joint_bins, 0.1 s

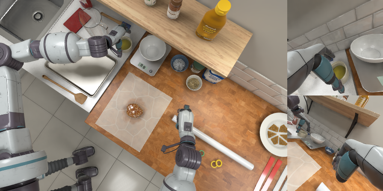R joints 121 12 -81 74 99 -38 -10, 848 280 1035, 9 40 -91, 37 84 40, 0, tips 30 54 100, 26 59 153, 8 55 93. L joints -41 85 78 106 50 -73 77, 640 738 964, 18 3 -98, -51 -85 -12, 113, tips 21 9 153, 30 -125 155, 6 -125 154. Torso joints 342. Camera 655 259 1988, 3 15 -99, 98 -20 0

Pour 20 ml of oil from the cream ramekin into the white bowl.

128 128 128 128 128 128 128 0 128 128 128 128 128 128 128 128 128 128 128 127 128 128 128 129 243 128 128 128 128 128 128 128 128 128 128
